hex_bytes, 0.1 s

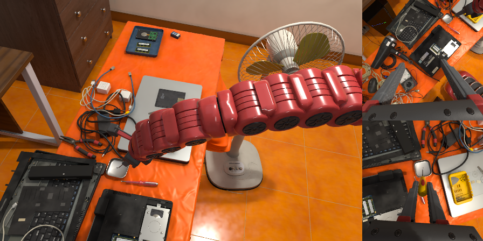R -100 742 406, -31 91 27, 48 -9 87, 18. L -107 503 55, -26 90 35, 79 -1 61, 80. Camera 902, 6 80 60, 100 -7 0

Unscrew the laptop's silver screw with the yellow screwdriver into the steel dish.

7FD7FF7F5800800800FC4800800800800800800000
